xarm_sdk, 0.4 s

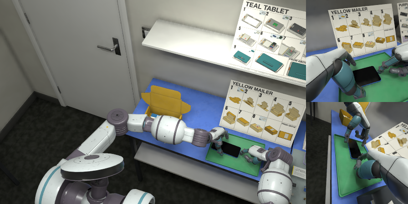R 670 -633 816, 0 0 -100, 65 76 0, 0, tips 44 96 117, 40 135 150, 7 50 80. L 714 -458 846, -1 -42 -91, -100 6 -2, 63, tips 21 -1 153, 22 -115 155, 8 -54 93. Base. Camera -277 -493 2487, 56 25 -79, 34 -94 -6
right.set_servo_cartesian([669.6, -632.7, 815.9, 179.8, 0.0, 139.7])
right.set_gripper_position(0)
right.move_thumb(43.9, 96.1, 117.2)
right.move_index(39.8, 135.5, 149.6)
right.move_middle(7.4, 50.2, 80.1)
left.set_servo_cartesian([714.1, -457.6, 845.9, -178.8, -24.9, -94.0])
left.set_gripper_position(451)
left.move_thumb(21.1, -1.0, 153.1)
left.move_index(21.6, -114.7, 155.0)
left.move_middle(8.3, -54.4, 93.1)
base.move(0.0, 0.0, 0.0)

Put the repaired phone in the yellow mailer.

right.set_servo_cartesian([670.2, -625.9, 815.8, 179.9, 0.0, 139.7])
right.move_thumb(43.8, 96.0, 117.1)
right.move_index(40.6, 136.6, 149.4)
right.move_middle(7.4, 50.2, 80.0)
left.set_servo_cartesian([713.4, -458.8, 840.6, -178.8, -25.0, -94.0])
left.move_thumb(21.1, -0.7, 153.1)
left.move_index(21.2, -115.0, 154.9)
left.move_middle(8.3, -54.4, 93.2)
base.move(-0.1, -0.1, 0.0)
